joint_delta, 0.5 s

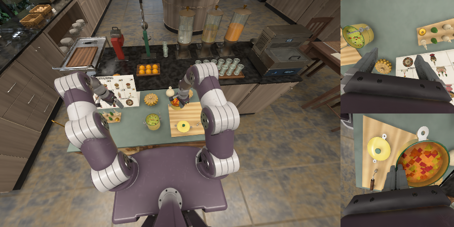R joints -6 42 26 81 -1 31 69, 499 -141 213, 0 -1 -100, 89 46 0, 6. L joints 23 51 14 70 13 50 -59, 523 341 255, 0 -18 -98, 46 87 -16, 94. Torso joints 930. Base. Camera 12 -5 940, 51 -5 -86, -10 -100 0

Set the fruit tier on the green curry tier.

R400433505552502511624495 L500500500500500499500500 B500500500
